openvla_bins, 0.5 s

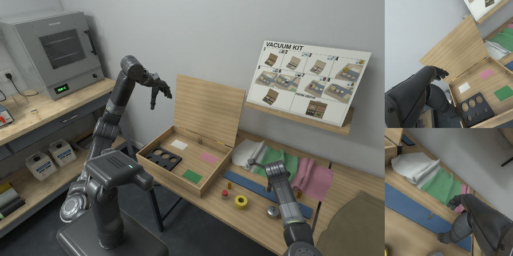R 370 255 973, 6 79 61, 58 -52 62, 73, tips 15 3 124, 24 91 125, 6 91 125, -10 40 66, -21 39 59. L -143 -122 973, 6 80 60, -58 51 -63, 96, tips 15 12 123, 21 -106 124, 4 -106 125, -13 -107 122, -28 -104 102. Base. Camera 903, -6 -80 -60

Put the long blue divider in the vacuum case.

129 138 136 128 128 128 189 128 130 128 128 126 128 128 127 128 128 128 128 128 128 128 128 128 128 128 128 128 255 128 128 128 128 128 128 128 128 128 128 128 128 128 128 128 128 128 128
